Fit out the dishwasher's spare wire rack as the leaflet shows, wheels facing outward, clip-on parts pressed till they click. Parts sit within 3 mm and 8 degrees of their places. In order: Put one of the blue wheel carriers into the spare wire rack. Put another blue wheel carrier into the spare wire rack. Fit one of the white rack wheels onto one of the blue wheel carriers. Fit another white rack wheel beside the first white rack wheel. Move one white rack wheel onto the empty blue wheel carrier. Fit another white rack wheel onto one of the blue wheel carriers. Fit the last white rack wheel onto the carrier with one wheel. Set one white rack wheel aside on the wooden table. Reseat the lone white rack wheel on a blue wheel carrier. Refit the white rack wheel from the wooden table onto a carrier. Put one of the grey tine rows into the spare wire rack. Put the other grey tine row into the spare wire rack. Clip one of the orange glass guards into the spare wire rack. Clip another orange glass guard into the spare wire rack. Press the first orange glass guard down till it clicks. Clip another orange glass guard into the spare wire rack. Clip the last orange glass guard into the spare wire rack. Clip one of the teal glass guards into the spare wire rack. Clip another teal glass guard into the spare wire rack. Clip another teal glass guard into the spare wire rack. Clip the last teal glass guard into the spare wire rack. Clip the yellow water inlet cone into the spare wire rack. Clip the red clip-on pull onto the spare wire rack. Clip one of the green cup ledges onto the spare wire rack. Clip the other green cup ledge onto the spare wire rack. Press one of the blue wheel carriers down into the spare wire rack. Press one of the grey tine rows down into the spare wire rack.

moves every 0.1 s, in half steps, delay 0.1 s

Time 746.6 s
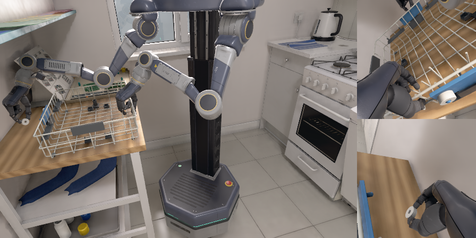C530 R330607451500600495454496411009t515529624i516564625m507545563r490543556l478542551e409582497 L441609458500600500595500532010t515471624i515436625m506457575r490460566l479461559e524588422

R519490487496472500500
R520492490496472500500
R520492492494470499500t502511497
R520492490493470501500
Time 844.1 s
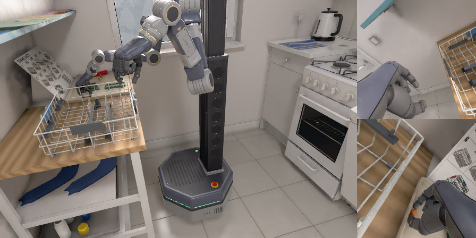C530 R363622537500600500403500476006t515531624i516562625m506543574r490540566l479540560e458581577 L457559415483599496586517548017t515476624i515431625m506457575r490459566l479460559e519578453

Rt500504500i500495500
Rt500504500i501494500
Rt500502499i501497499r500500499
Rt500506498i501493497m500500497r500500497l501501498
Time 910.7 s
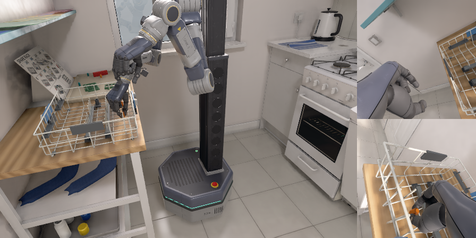C530 R434612459500600500448500415001t516535624i516558625m507544564r490543557l478541552e461577558 L457559415483599496586517548017t515476624i515431625m506457575r490459566l479460559e519578453

Rt500496500i500504500
Rt500496500i500504500
Rm500499503r500499502l500499502
Rm500498504r500497504l500500503
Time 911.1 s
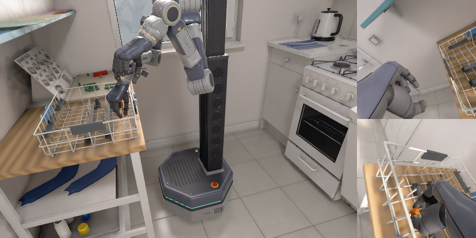C530 R434613459500600500448500415007t515531624i516562625m507544564r490543557l478541552e461577558 L457559415483599496586517548017t515476624i515431625m506457575r490459566l479460559e519578453

R501492503m500499507r500498507l500499503
R501480503
R501470503m499501504r500500504l501498503
R504468502m499500502r500500502l501498503
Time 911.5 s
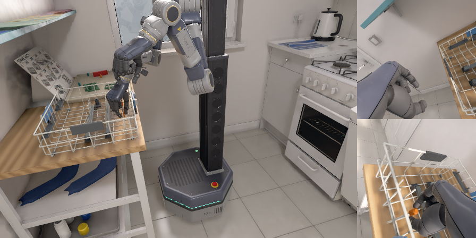C530 R434611459500600500448500415008t515530624i516564625m507543571r490540563l478540555e460577557 L457559415483599496586517548017t515476624i515431625m506457575r490459566l479460559e519578453

R504474502t500505500i500496500m500501503r500500502l501499504
R502486501
Ri500495500
R499502502t499500500i500499500
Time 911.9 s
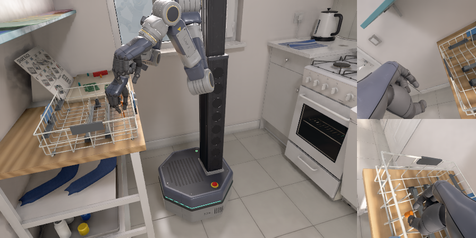C530 R434606459500600500448500415004t515533624i516561625m507544574r490540566l479539559e460576556 L457559415483599496586517548017t515476624i515431625m506457575r490459566l479460559e519578453

Rt500505498i501495498m500500499r500500499l500501499
Rt500502500i500498500m499500500r500500501l500501500
Rt500504499i500496499r500500499
R503500504t501508497i501491497m500500497r500500497l500500498
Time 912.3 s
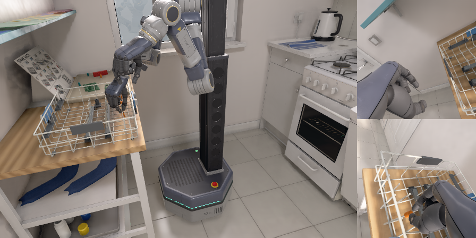C530 R434606459500600500448500415000t515537623i516557624m506544574r490540566l479539559e460576556 L457559415483599496586517548017t515476624i515431625m506457575r490459566l479460559e519578453

Rt500500501i500501501m500499500r501500500l500499500
R501502503t500501500i500499500r500500501
R501504503t500507498i501493498m500500498r500501498l500500499
R503506504t500498501i500502501m500500501r499500501l500500501
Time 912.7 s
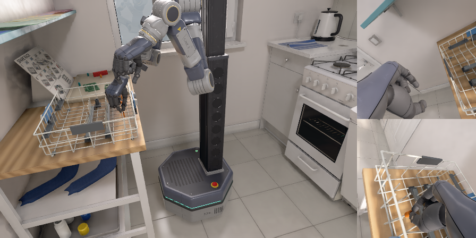C530 R434607459500600500448500415000t515539624i516555625m506543573r491540565l479539559e460576556 L457559415483599496586517548017t515476624i515431625m506457575r490459566l479460559e519578453

R504508502r500500501
R503510504i499505501m500500502
R503514504i499506501
R503516504i499507502
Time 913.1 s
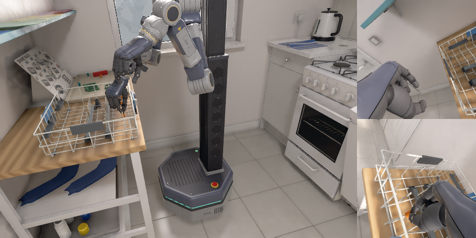C530 R434607459500600500448499415000t515537624i517552624m506543574r490540566l479539560e460576557 L457559416483598496586517548017t515476624i515431625m506457575r490459566l479460559e519578453

Ri499508503
Ri499505502
hold
Ri500499500
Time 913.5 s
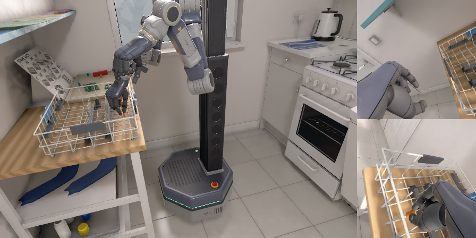C530 R434608459500600500448500415000t515537624i516560627m506543574r490540566l479539560e460576557 L457559415483598496586517548017t515476624i515431625m506457575r490459566l479460559e519578453

R501508503i500497499
R502506501
R501506503i500496498
R501508503t500502499
